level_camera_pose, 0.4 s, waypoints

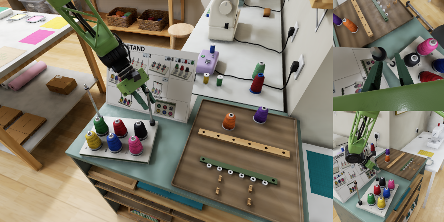R -92 543 537, 52 76 -40, -61 0 -79, 32. Camera 683, -4 73 68, 100 6 0
R477636384552576460439500421032

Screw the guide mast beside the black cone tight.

R477629385542588476451499413037
